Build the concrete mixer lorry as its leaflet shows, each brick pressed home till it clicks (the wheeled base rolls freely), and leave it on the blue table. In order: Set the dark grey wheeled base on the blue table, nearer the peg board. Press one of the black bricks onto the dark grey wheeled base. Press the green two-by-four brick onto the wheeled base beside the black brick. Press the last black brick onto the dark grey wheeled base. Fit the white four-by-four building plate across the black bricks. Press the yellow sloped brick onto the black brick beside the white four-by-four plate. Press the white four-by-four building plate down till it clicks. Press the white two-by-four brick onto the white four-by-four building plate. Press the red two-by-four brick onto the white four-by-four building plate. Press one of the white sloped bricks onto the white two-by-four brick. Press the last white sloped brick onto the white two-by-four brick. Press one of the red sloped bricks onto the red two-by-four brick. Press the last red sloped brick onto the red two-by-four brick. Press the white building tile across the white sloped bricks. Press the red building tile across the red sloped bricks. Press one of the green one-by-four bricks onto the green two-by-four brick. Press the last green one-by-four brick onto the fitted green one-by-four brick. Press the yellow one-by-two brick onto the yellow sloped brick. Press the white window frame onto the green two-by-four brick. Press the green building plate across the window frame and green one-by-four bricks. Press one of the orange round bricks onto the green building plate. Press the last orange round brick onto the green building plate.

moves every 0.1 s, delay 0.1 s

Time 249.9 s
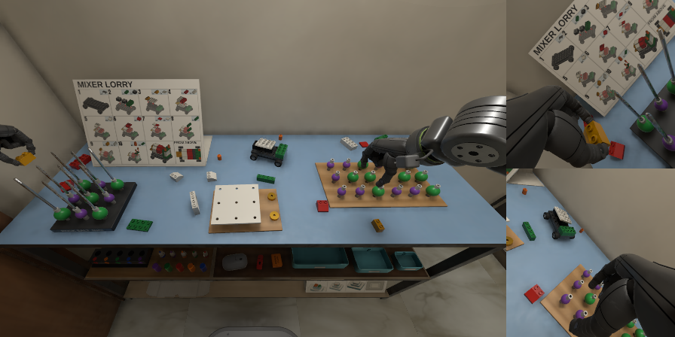C546 R569580327501600500482501598030t513510605i512569605m505536563r492534555l482533550e629545253 L354581345500600500483500401017t513482604i512443605m506462553r491465547l482465543e374547255 E500546

L517444521500495500500
L514452518500495501500
L510465512
L506478507
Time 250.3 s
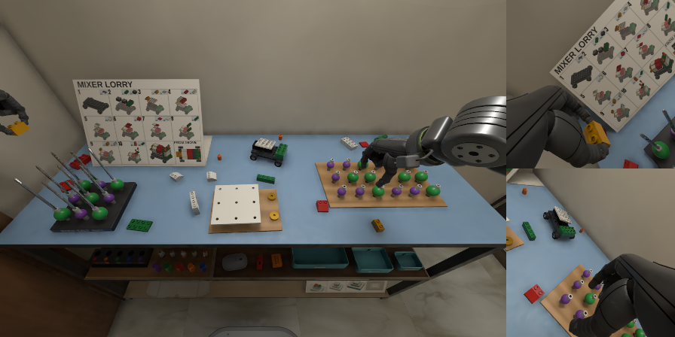C546 R569580327501600500482501598030t513510605i512569605m505536563r492534555l482533550e629545253 L359563352500600499489499401017t513482604i512443605m506462553r491465547l482465543e378540263 E500546

hold
hold
hold
hold
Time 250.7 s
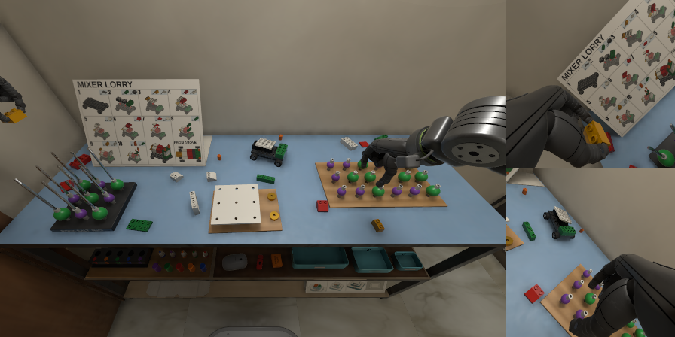C546 R569580327501600500482501598030t513510605i512569605m505536563r492534555l482533550e629545253 L360558354500600499490499400017t513482604i512443605m506462553r491465547l482465543e379538266 E500546

B500499500
B501493497
Lt500484496r500499500 B504480493
B507466487
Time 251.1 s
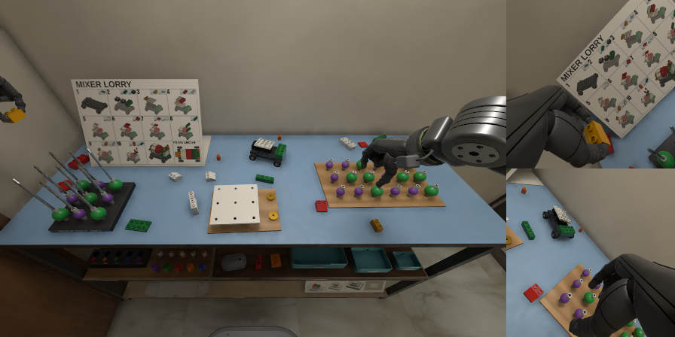C546 R569579327501600500482501598030t513510605i512569605m505536563r492534555l482533550e630545253 L360558354500600499490499400017t513482604i512443605m506462553r491465547l482465543e380538266 E500546

B509454483
B510445479
B511439477
B511438477
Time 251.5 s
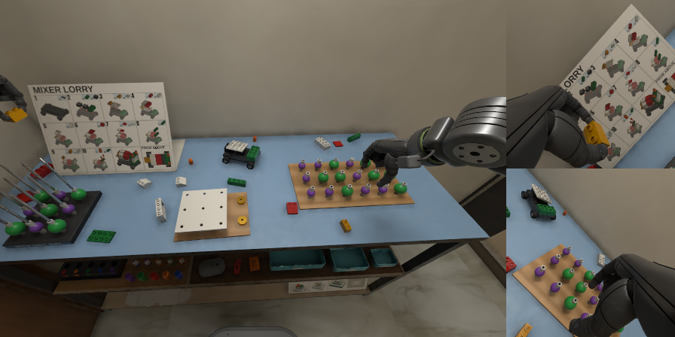C546 R569580327501600499483501598030t513510605i512569605m505536563r492534555l482533550e626545253 L361558355500600499490499400017t512482604i512443605m506462553r491464547l482465543e376538264 E500546

B511441478
L499500498 B510448480
B508458484
B506470489
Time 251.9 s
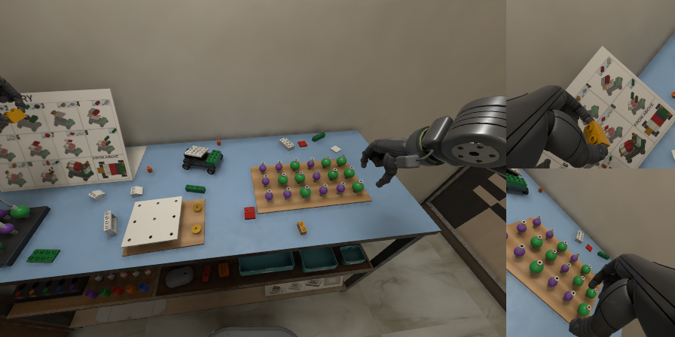C546 R568580327500600500482500598030t513510605i512569605m505536563r492534555l482533550e628545253 L360557354499600499490499400017t512482604i512443605m506462553r491464547l482465543e378538266 E500546

B503484494
B502491496
B505486494
B510472490
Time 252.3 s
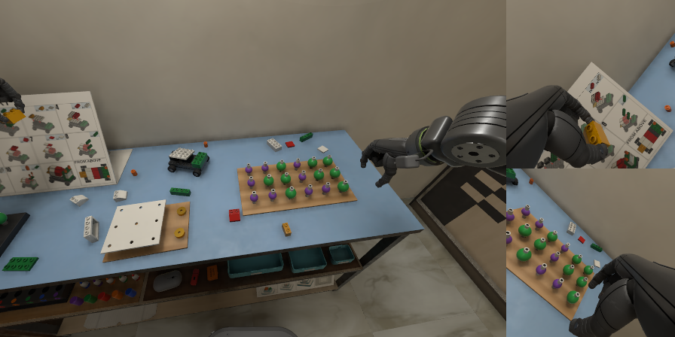C546 R569579327501600500482500598030t513510605i512569605m505536563r492534555l482533550e628545254 L360558354500600499491499400017t512482604i512443605m506462553r491464547l482465543e379538265 E500546

B514459485
B517448480
B518442477
B519440477
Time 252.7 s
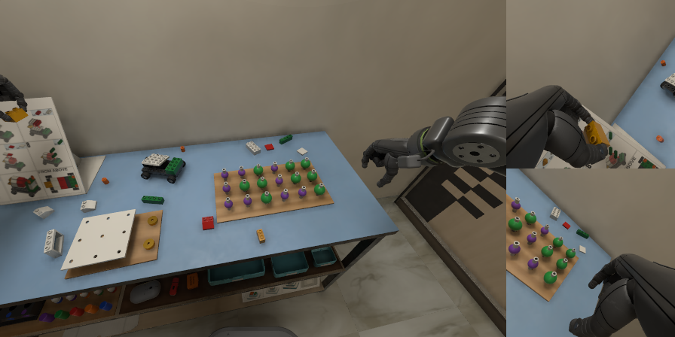C546 R570580327501600499483501598030t513510605i512569605m505536563r492534555l482533550e626545253 L361558355500600499490499400017t512482604i512443605m506462553r491464547l482465543e376538264 E500546

B518442478
B517448480
B514457483
B511468488
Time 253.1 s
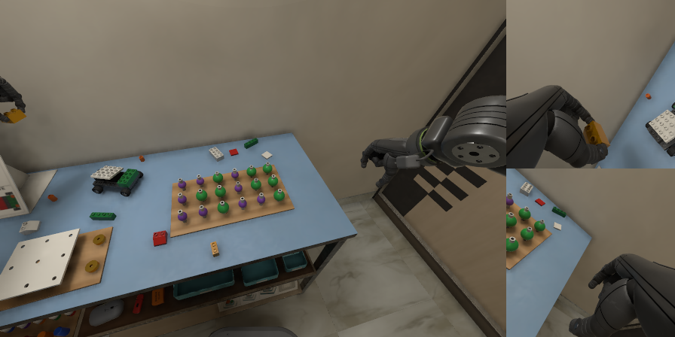C546 R568580327500600500482501598030t513510605i512569605m505536563r492534555l482533550e625545253 L360557354499600499490499400017t512482604i512443605m506462553r491464547l482465543e376538264 E500546

B506482493
hold
hold
hold
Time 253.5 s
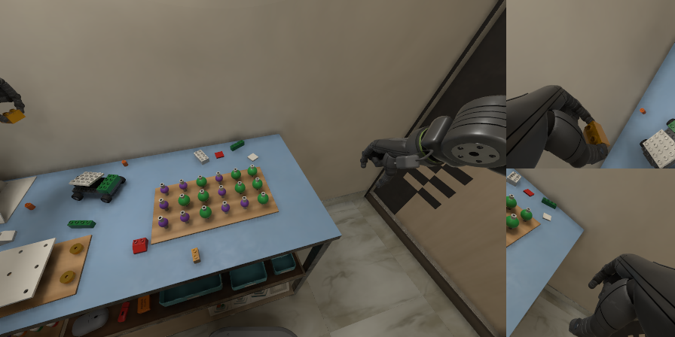C546 R568580326500600500482501598030t513510605i512569605m505536563r492534555l482533550e627545253 L359557354499600499490499400017t512482604i512443605m506462553r491464547l482465543e378538265 E500546

hold
L504498500500500500500
hold
hold
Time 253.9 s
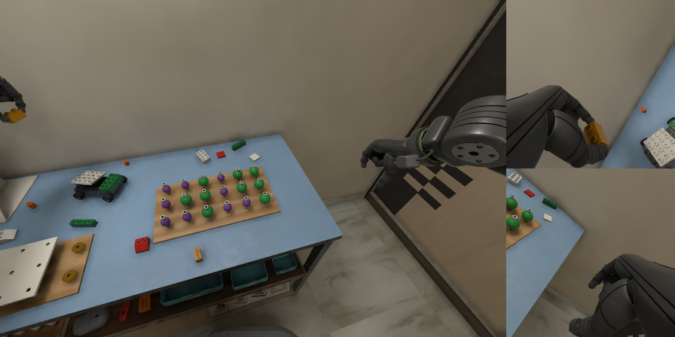C546 R569580327501600500483501598030t513510605i512569605m505536563r492534555l482533550e628545253 L360558354500600499490499400017t512482604i512443605m506462553r491464547l482465543e379538266 E500546

hold
L500499499
hold
Lt502483496
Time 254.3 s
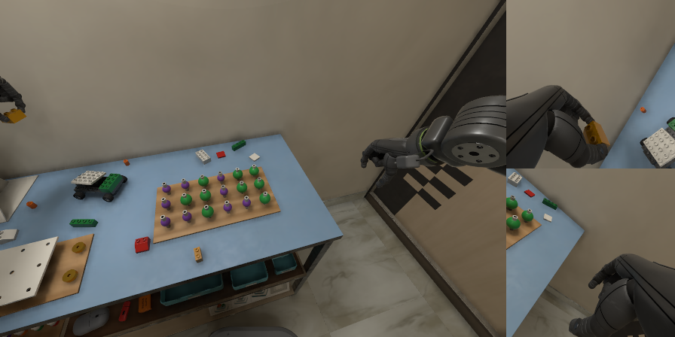C546 R569580327501600500482501598030t513510605i512569605m505536563r492534555l482533550e629545253 L360558354500600499491499400017t512482604i512443605m506462553r491464547l482465543e379538266 E500546

hold
hold
L500521499
L500543499
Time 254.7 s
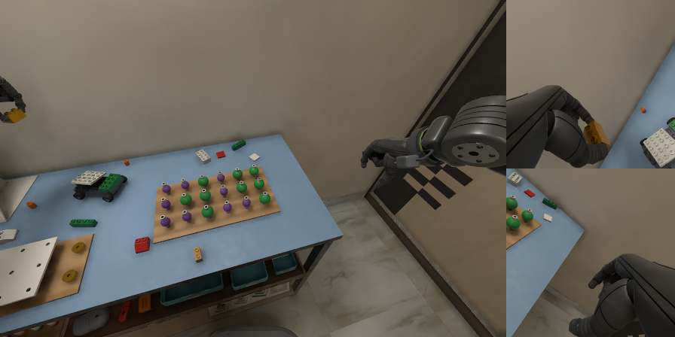C546 R569580327501600500482501598030t513510605i512569605m505536563r492534555l482533550e629545253 L360558354500600499491499400017t512482604i512443605m506462553r491464547l482465543e379538266 E500546

L499562498
L498569498
L498570498
L499570498
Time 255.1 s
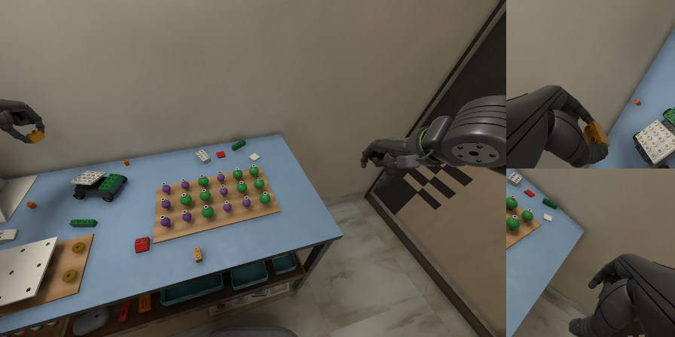C546 R569580327501600500482501598030t513510605i512569605m505536563r492534555l482533550e629545253 L360576354500600499491499400017t512482604i512443605m506462553r491464547l482465543e377544263 E500546

L499569498
L499566498
L499557498e500511501
L499545498
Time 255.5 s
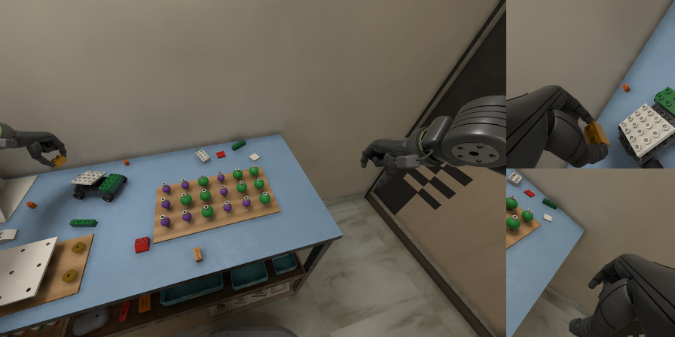C546 R569580327501600500482501598030t513510605i512569605m505536563r492534555l482533550e629545253 L359595354500600499490499400017t512482604i512443605m506462553r491464547l482465543e376550261 E500546

L500528498
L500515498
hold
hold
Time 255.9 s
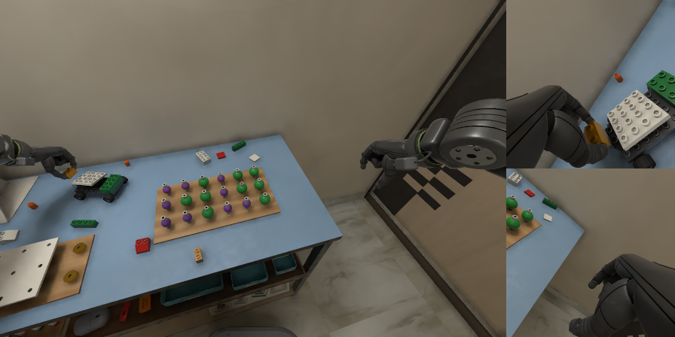C546 R569581327501600500482501598030t513510605i512569605m505536563r492534555l482533550e629545253 L359608354500600499491499400017t512482604i512443605m506462553r491464547l482465543e376553261 E500546

hold
L501499499
hold
L504502500500499501500
L507505500501499502500
L509506500
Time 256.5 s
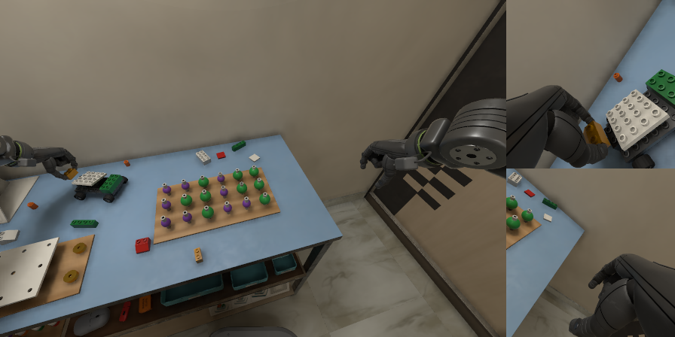C546 R569581327501600500482501598030t513510605i512569605m505536563r492534555l482533550e629545253 L359609354500600499491499400017t512482604i512443605m506462553r491464547l482465543e376553261 E500546

L508506499
L506504499
L504503499
L503502499
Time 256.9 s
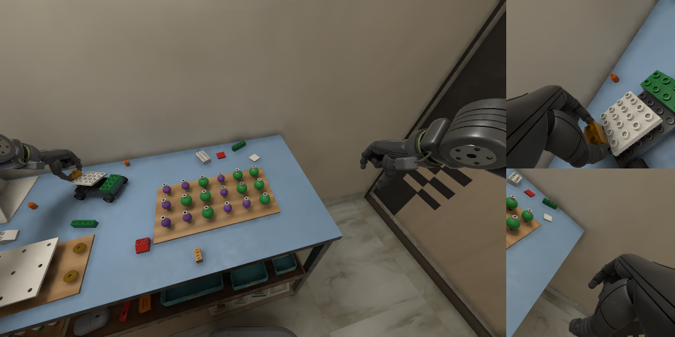C546 R569581327501600500482501598030t513510605i512569605m505536563r492534555l482533550e629545253 L361611354498600500491500400017t512482604i512443605m506462553r491464547l482465543e376554260 E500546

L502502499
L501502499
L500502499
L500503499
